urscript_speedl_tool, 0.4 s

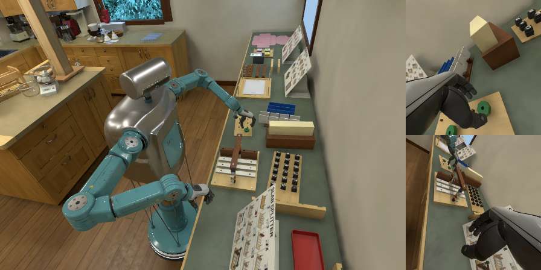R -83 819 562, 0 100 0, 87 0 50, 33, tips 15 23 124, 22 70 125, 4 71 125. L 211 975 1256, -1 100 0, -98 -1 -21, 48, tips 15 -15 124, 21 -79 125, 4 -79 125. Base. Camera 1893, -6 63 77, 100 9 0

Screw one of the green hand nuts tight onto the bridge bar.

speedl(in_tool([0.000, 0.000, 0.000, 0.00, 0.00, 0.00]), a=5) # right
rq_move(169) # right
set_thumb([0.000, 0.000, 0.000]) # right
set_index([0.000, 0.000, 0.000]) # right
set_middle([0.000, 0.000, 0.000]) # right
speedl(in_tool([0.000, 0.002, 0.015, 0.00, 0.00, 0.00]), a=5) # left
rq_move(125) # left
set_thumb([0.000, 0.000, 0.000]) # left
set_index([0.000, 0.000, 0.000]) # left
set_middle([0.000, 0.000, 0.000]) # left
set_base([0.000, 0.000, 0.000])
